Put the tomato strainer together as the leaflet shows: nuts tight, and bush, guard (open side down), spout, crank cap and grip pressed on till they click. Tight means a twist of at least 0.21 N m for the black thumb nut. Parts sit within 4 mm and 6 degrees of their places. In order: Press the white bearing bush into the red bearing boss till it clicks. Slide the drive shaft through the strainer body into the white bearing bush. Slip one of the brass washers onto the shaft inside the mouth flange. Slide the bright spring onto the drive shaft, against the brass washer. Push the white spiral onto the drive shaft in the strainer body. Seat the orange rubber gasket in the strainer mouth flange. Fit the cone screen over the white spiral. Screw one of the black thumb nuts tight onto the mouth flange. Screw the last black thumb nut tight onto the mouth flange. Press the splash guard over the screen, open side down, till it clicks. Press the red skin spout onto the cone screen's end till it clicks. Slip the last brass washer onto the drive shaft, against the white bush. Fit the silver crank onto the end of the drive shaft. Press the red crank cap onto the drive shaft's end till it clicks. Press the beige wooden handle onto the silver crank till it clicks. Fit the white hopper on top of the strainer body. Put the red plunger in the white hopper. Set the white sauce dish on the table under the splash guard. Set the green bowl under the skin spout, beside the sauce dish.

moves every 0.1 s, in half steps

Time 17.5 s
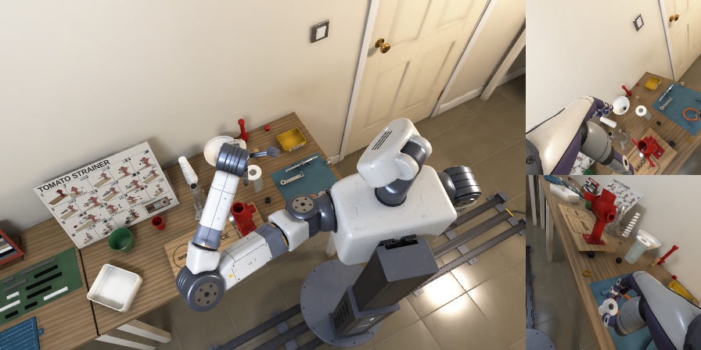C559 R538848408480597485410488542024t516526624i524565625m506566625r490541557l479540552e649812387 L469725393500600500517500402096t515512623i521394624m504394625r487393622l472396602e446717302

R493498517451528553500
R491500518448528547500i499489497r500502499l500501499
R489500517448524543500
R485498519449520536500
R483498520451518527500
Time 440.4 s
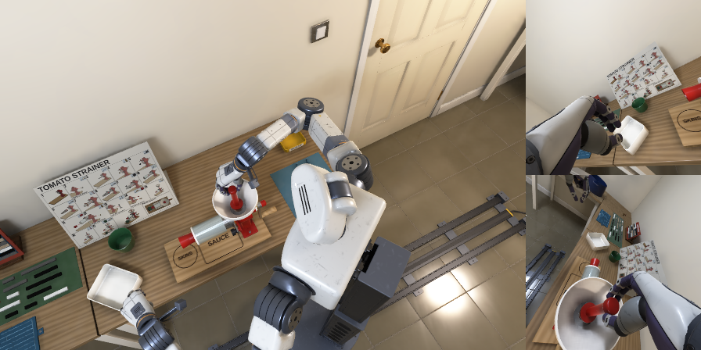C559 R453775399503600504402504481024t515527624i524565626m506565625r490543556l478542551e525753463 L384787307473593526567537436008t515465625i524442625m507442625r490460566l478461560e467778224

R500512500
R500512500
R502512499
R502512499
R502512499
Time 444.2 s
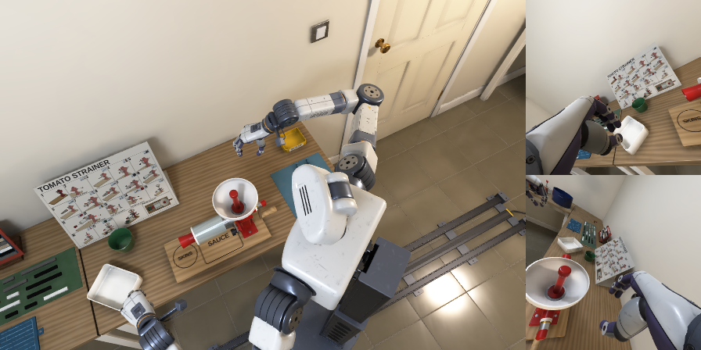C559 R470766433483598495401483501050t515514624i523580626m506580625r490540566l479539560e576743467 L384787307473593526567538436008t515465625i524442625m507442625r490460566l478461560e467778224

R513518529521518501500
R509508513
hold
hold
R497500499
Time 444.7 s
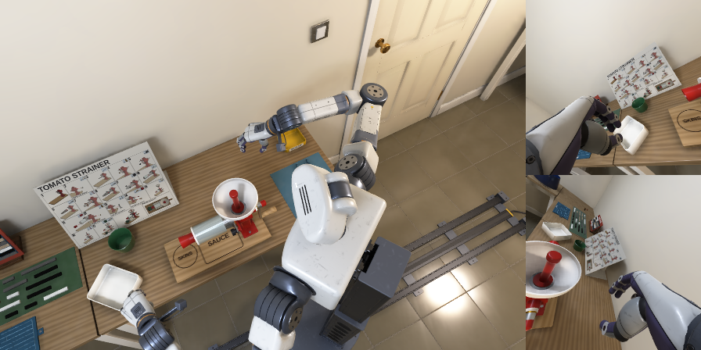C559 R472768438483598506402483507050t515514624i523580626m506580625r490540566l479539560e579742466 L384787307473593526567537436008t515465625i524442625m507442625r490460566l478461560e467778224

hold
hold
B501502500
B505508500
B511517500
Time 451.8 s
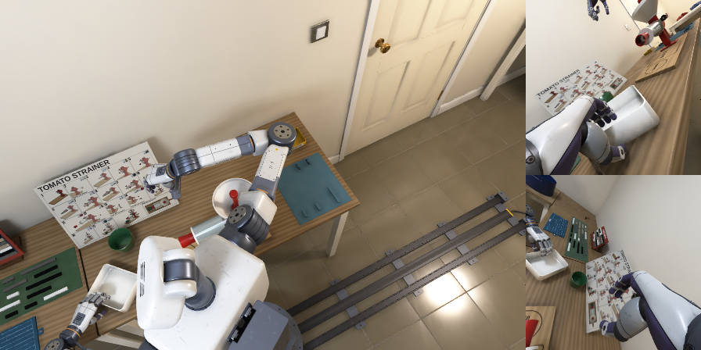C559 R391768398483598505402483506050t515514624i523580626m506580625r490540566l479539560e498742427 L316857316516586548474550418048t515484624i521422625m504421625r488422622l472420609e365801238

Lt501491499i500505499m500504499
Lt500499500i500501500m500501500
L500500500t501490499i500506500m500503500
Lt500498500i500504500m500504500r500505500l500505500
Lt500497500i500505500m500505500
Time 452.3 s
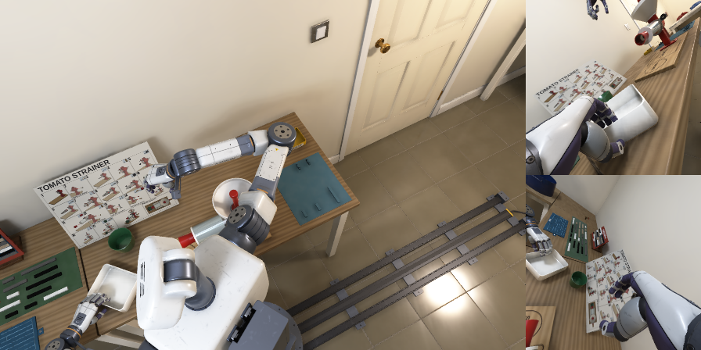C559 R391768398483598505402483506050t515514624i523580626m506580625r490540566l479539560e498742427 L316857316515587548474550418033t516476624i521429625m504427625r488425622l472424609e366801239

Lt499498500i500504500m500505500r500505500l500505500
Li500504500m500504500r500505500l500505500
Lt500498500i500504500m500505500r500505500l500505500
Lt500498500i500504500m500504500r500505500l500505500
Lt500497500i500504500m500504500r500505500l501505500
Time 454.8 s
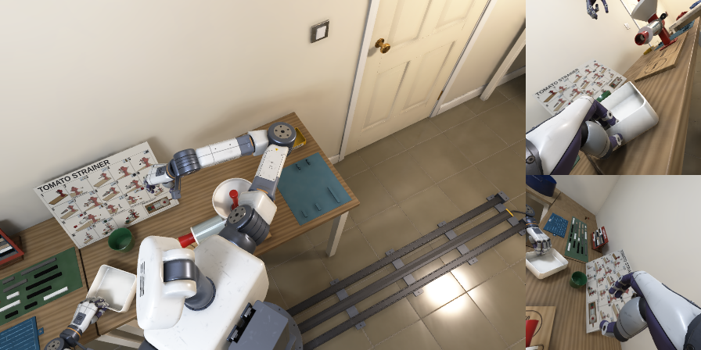C559 R391768398483598505402483506050t515514624i523580626m506580625r490540566l479539560e498742427 L316857317515587547474549417000t516466623i524453625m505451624r488450621l473443609e365801238

L506456499500484500500
L523450497500468500500
L546458497499458498500e578516410
L563470495497454499500e587512408
L562474497498458501500e578506424
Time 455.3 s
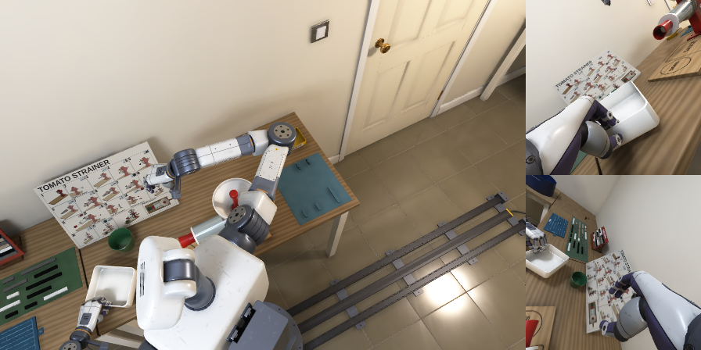C559 R391768398483598505402483506050t515514624i523580626m506580625r490540566l479539560e498742427 L325848316501589546500546411000t516466623i524453624m505452624r488450621l473443609e379804221

L543484500500472500500e555504454
L516490501t503475490i495513493l500501500e522502482
Le505500497
hold
L500498500504500500500
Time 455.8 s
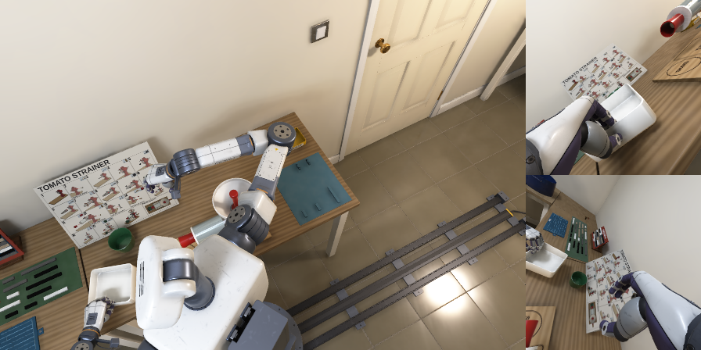C559 R391768398483598505402483506050t515514624i523580626m506580625r490540566l479539560e498742427 L328846316497589546508546412000t516465623i520451625m505451624r488451621l473444609e385804215

hold
hold
hold
B498497500
B493490500
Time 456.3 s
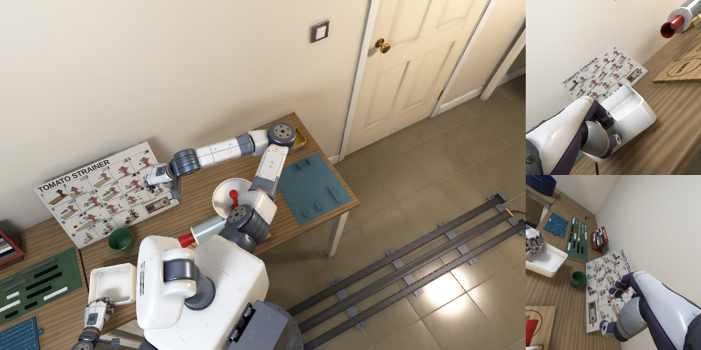C559 R392769398483598505402483506050t515514624i523580626m506580625r490540566l479539560e498742427 L328847316498588547508547412000t516465623i520451625m505451624r488451621l473444609e386804216

B487479500
B480468500
L509494504 B474458500
B470452501
B466447501
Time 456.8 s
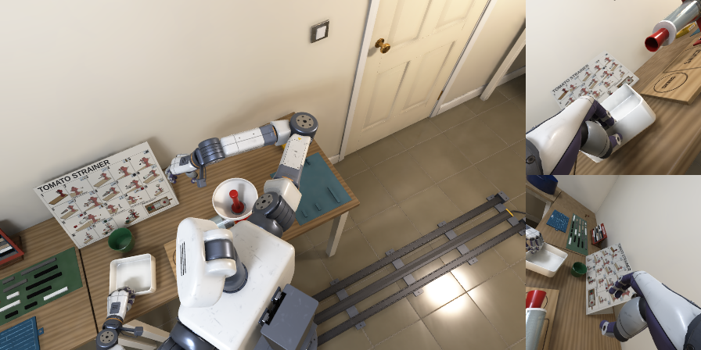C559 R413769409483598505402483506050t515514624i523580626m506580625r490540566l479539560e517742437 L350846326498588547508547412000t516465623i520451625m505452624r488451621l473444609e405804225

B466445500
B466446500
B467449500
B471454501
B476462501
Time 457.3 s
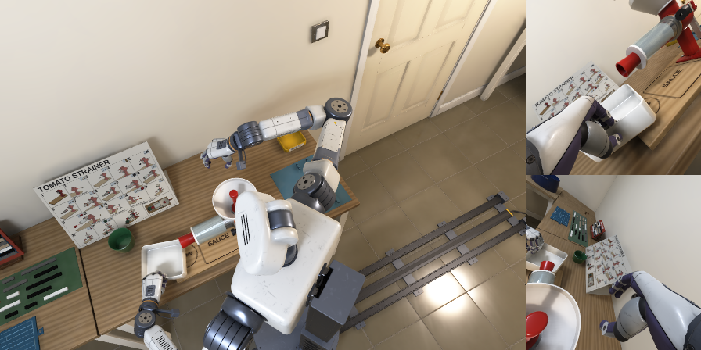C559 R442768423483598505402482506050t515514624i523580626m506580625r490540566l479539560e546742451 L379846340497588547508547412000t516465623i520451625m505452624r488451621l473444609e434804239

B483472500
B489482500
Lr500501500l500501500
hold
hold
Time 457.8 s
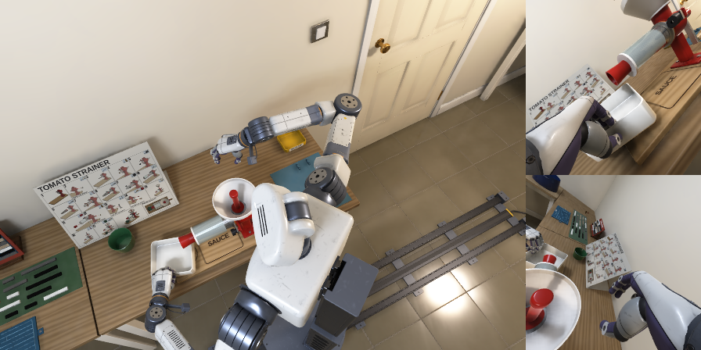C559 R448768426483598505402483506050t515514624i523580626m506580625r490540566l479539560e555742455 L385846343497588547508547412000t516465623i520451625m505451624r488451621l473445609e443804244

hold
hold
hold
hold
hold
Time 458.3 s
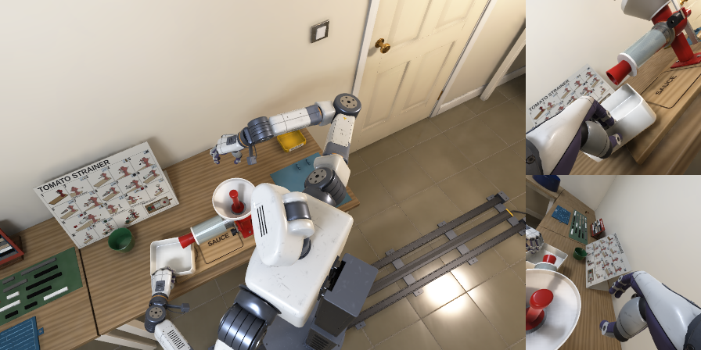C559 R448768426483598505402483506050t515514624i523580626m506580625r490540566l479539560e555742455 L385846343497588547508547412000t516465623i520451625m505451624r488451621l473445609e443804243

hold
hold
hold
L526498511500494500500
L552500523498488501500
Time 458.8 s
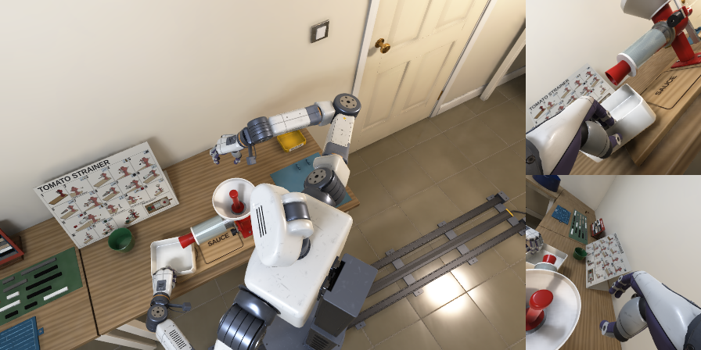C559 R448769426483598505402483506050t515514624i523580626m506580625r490540566l479539560e555742455 L388847345496589546510546412000t516465623i520451625m505451624r488451621l473445609e444804243

L579502536496480502500
L595498545495472503500e587526507
L606498553495468503500e631544540
L610498556496466505500e668546573
L605500551496474505500e653528570
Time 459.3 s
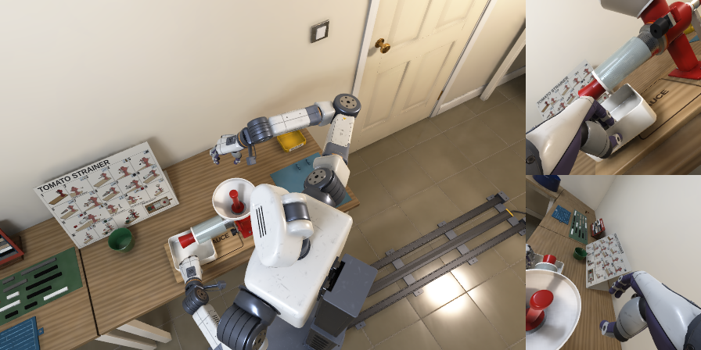C559 R448768426483598505402483506050t515514624i523580626m506580625r490540566l479539560e555742455 L411847356484591539530542415000t516464623i520451625m505451624r488451621l473445609e469812249

L606502549496486502500e611508544
L594502544e564498519
L584504540501498502500e543496509
L562502538e523498510
L548502536e512502514
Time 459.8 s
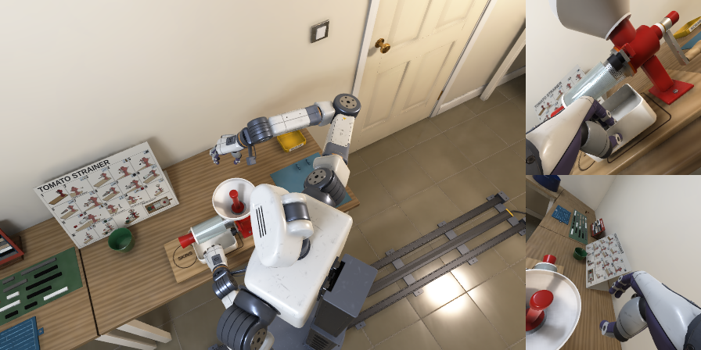C559 R448768426483598505402483506050t515514624i523580626m506580625r490540566l479539560e555742455 L431848366482591537534541415000t516464623i520451625m505451624r488450622l473445609e487813256

L526500525502502499500
hold
L500498500
hold
hold
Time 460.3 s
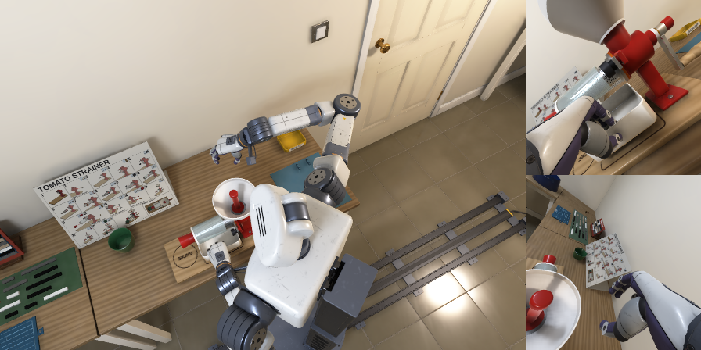C559 R448768426483598505402483506050t515514624i523580626m506580625r490540566l479539560e555743455 L434848368483591538533541415000t516464623i520451625m505451624r488450622l473445609e488813257

L500500500
L500504500
L500510500503498501500
L500512500
L499510498
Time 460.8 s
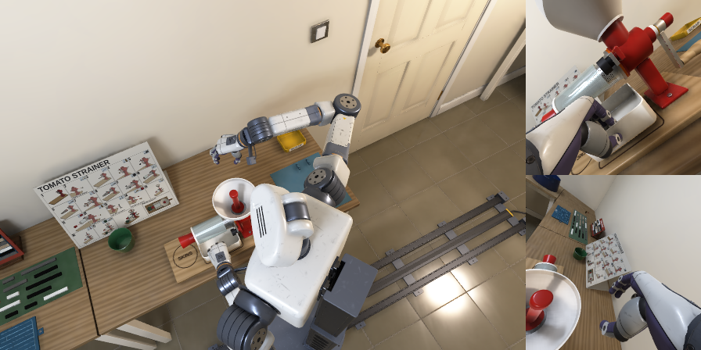C559 R448768426483598505402483506050t515514624i523580626m506580625r490540566l479539560e555743455 L434850368482591538534542416000t516464623i520451625m505451624r488450622l473445609e488813257

L497506499t502477490m500506497r500502499l500501500
L498506501
L500506500
L502506499
L502504499
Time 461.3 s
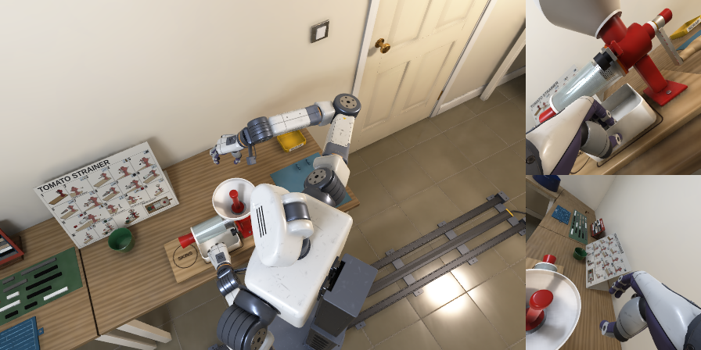C559 R448768426483598505402483506050t515514624i523580626m506580625r490540566l479539560e555743455 L433852368482591538534542416000t516464623i520451625m504451624r488451621l472446609e487813257

L502506499
L500506500
L499506498
L499506498
hold
L500498500
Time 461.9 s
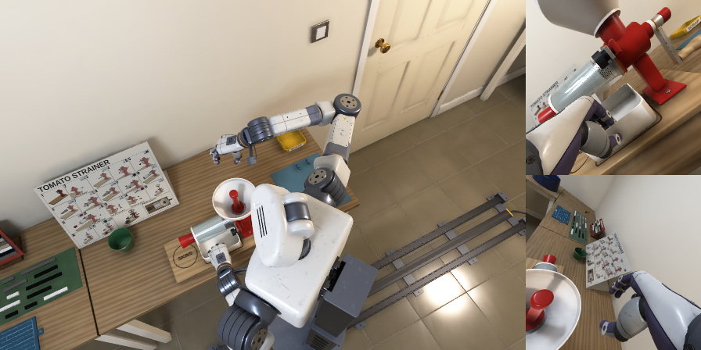C559 R448768426483598505402483506050t515514624i523580626m506580625r490540566l479539560e555742455 L433853368482591538534542416000t516464623i520451625m504451624r488451621l472446609e487813257

hold
hold
hold
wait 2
Lt501480492i500513494m500505497l500501500
Lt500484494i500511495m500504497r500501500
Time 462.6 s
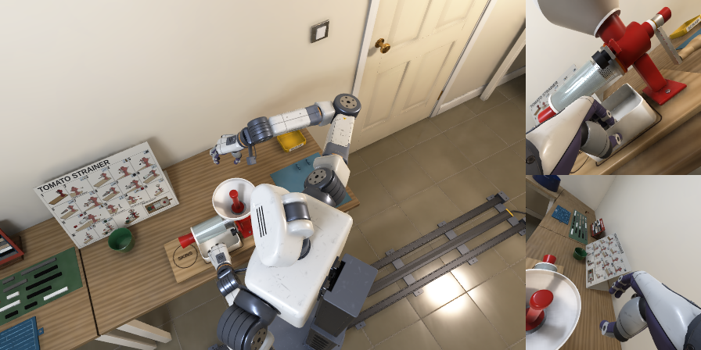C559 R448768426483598505402483506050t515514624i523580626m506580625r490540566l479539560e555743455 L433853368482591538534542416000t516464623i522451625m504451624r488451621l472446609e487813257

Lt500487496i499509497m500503498
Lt499489496i498507497
Lt499490497m501502499
Lt499491497
Lt499492498
Lm500502499
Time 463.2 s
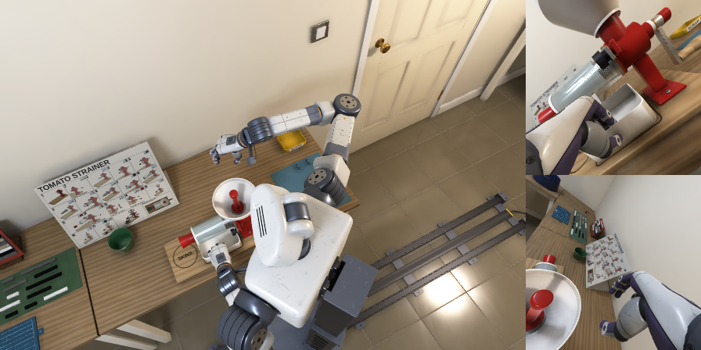C559 R448768426483598505402483506050t515514624i523580626m506580625r490540566l479539560e555743455 L433853368482591538534542416000t515466623i520451625m504451624r487451622l472446609e487813257

Lt499492498r499500500
L500502500t500496499i500503499m500501500r499500500
L500502500500500500500t500500499i500500501m501500500r501500500
Lt500502500i500498500m500498500r501498500l500498500
Lt500504500i500497500m500496500r500496500l500496500
Lt500511501i500485499m500488500r500484500l500485500
L500500500t500513501i500482501m500484501
Lt500506501i500487500r501490499
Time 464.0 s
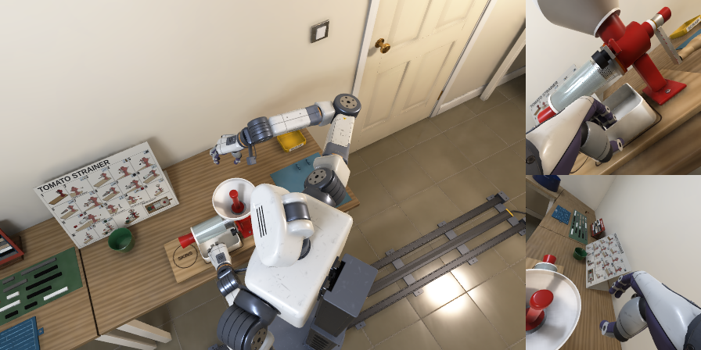C559 R448768426483598505402483506050t515514624i523580626m506580625r490540566l479539560e555743455 L433853368482591538534542416023t515476624i520437625m505439625r488438622l472434609e487813257

Lt500499500m499492500r500493500l500495500
Li501499500m499497500
hold
hold
hold
L501488497
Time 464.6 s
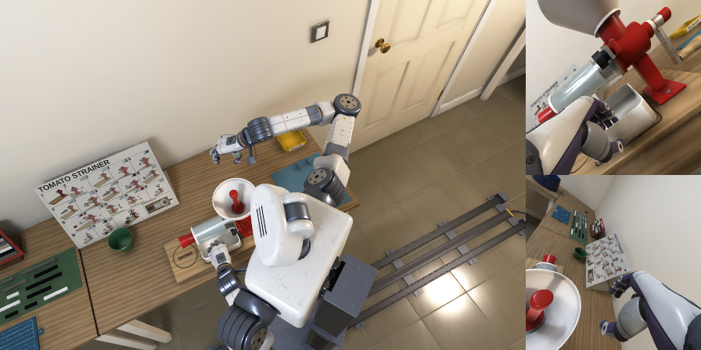C559 R448768426483598505402483506050t515514624i523580626m506580625r490540566l479539560e555743455 L433853368482591538534542416028t516475624i521432626m504432625r488431622l472429609e487813257

L502474495
L503462492
L504456487e495496482
L500454473501502497500e475492461
L490456458501504493500t499505500i500495500m500495500r500495500l500495500e456488446
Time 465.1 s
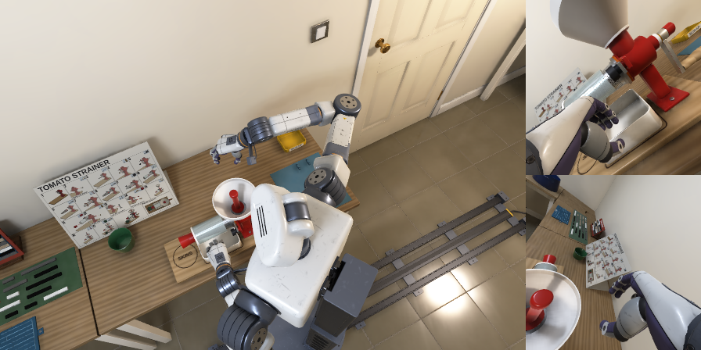C559 R448768426483598505402483506050t515514624i523580626m506580625r490540566l479539560e555743455 L434844365483591538534542416028t516475624i521432626m504432625r488431622l472429609e486812253

L459458447502506486500e418486437
L430456444501508479500t500506500i500495500m500494500r500495500l500495500
L411456445501510475500t500505500i500495500m500495500r500495500l500495500
L401456448500510473500t500505500i500495500m500495500r500495500l500495500
L390458453497506472500t500506500i500494500m500494500r500494500l500494500
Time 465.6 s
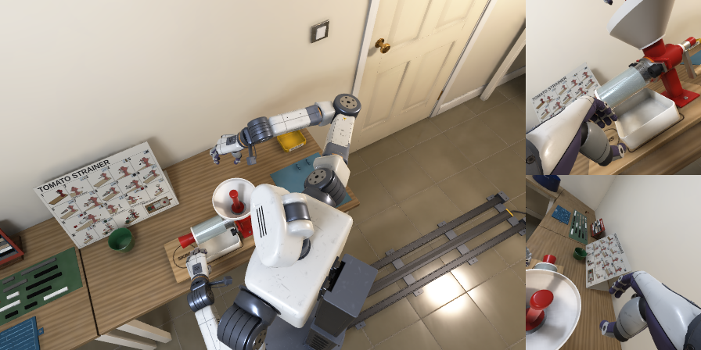C559 R448768426483598505402483506050t515514624i523580626m506580625r490540566l479539560e555743455 L419834352501592539535537414044t515483624i521423626m504423625r488423622l472421609e458806237

L380456459494502471500i500495500m500495500l500495500
L369460473486494469500t500508500i500493500m500493500r500493500l500493500
L362466490477486469500t500505500i500495500r500495500l500496500
L371478524464474474500t500509500i500492500m500492500r500492500l500493499
L389492555454462481500t500505500i500496500m500496500r500496500l500497499
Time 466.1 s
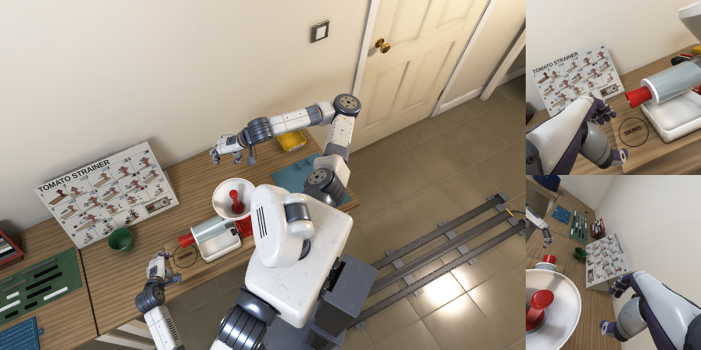C559 R448768426483598506402483506050t515514624i523580626m506580625r490540566l479539560e555743455 L388825347521594527548514413063t515492624i521414626m504414625r488413622l472411609e428797243

L409502581448454491500t500509500i500492500m500492500r500492500l500493498
L420510593448450500500t500505500i500495500m500495500r500495500l500496499
L422518601453448509500t500509500i500491500m500490500r500490500l500492497
L419524600460448518500t500505500i500495499m500495500r500495500l500496498
L408528588477454534500t500510499i500490499m500490500r500490500l500493496
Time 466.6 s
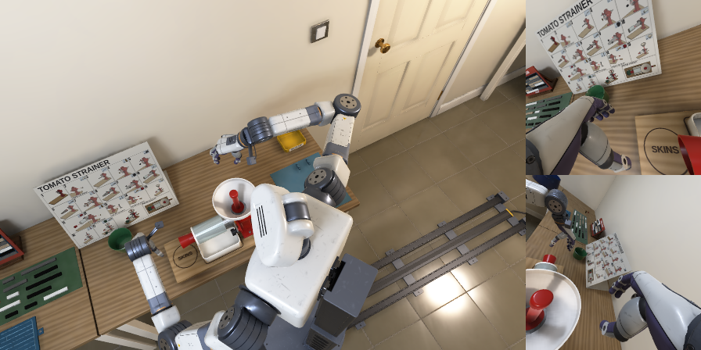C559 R448768426483598506402483506050t515514624i523580626m506580625r490540566l479539560e554743455 L366828368518598496579483441086t515504624i521403626m504402625r488402622l473403606e413794282

L399528570497464551500t500505500i500495500m500495500r500495500
L400528542517480559500t500506499i500494499m500493500r500493499l499494497
L412526521529492561500l499494497
L421530505533500560500
L435530500532504553500r500499500
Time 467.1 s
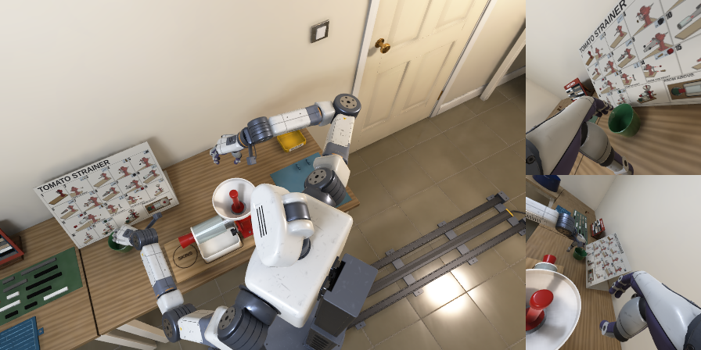C559 R448768426483598505402483506050t515514624i523580626m506580625r490540566l479539560e555743455 L341834378475596508587526459096t515512623i521394624m504394625r488393621l472396603e415795291

L451538501526504543500
L471546504519504528500
L489538506511504517500
hold
hold
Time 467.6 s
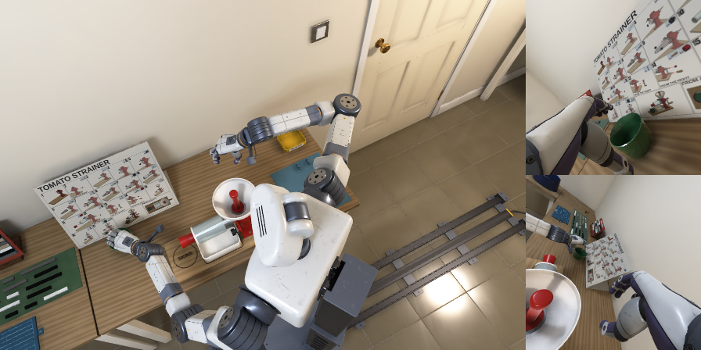C559 R448769426483598505402483506050t515514624i523580626m506580625r490540566l479539560e555743455 L332841379455587522578550462096t515512623i521394624m504394625r487393621l472396602e420799291

hold
hold
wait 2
Lr500502501
Li501500500m501500500r500522501l500508504
Li502500500m502500500r501554486l503537506
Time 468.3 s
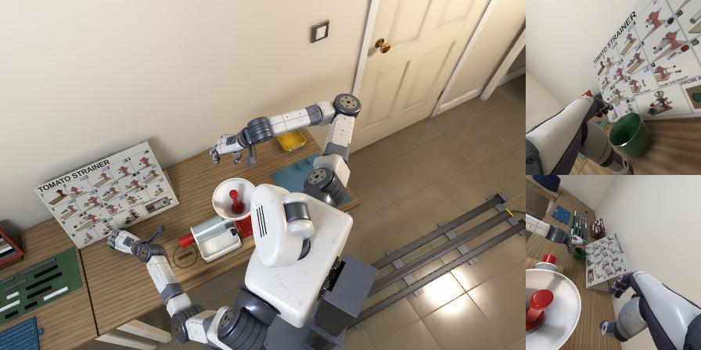C559 R448768426483598505402483506050t515514624i523580626m506580625r490540566l479539560e555743455 L333841379455586522578550462096t515512623i522394624m504394625r488400623l472398603e420799291

Lm502500500r502560460l507561486
Lm502500500r502539447l506553457
Lr501512464l504525454
Lr501502486
Lr500500498
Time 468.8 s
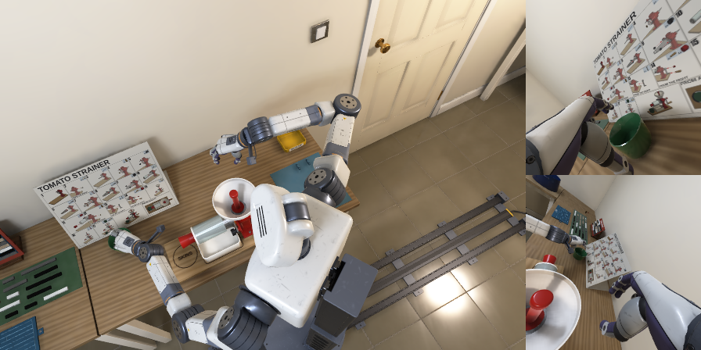C559 R448768426483598505402483506050t515514624i523580626m506580625r490540566l479539560e555743455 L333841379455586522578550462096t515512623i523394624m506394625r490460570l479461562e420799291

Lr500500498l500499497
Lr500500498l500500498
Lr500500498
Lr500500498
Lr500500498
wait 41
L497524499t500490501i500508501m500506500
